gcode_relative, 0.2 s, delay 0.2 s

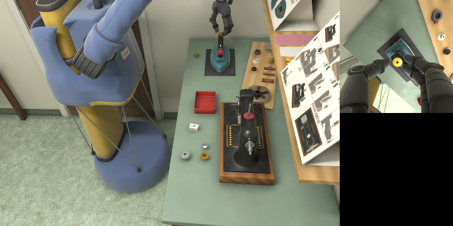R 591 297 941, 0 0 -100, 78 -63 -1, 32, tips 0 -28 176, 15 27 177, -15 27 178. Base. Camera 702 -1211 1801, -21 68 -70, 97 21 -9

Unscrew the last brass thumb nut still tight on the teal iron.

G91 G1 X0.4 Y0.6 Z-0.7 A0.4 B0.1 C-22.2 S37.2
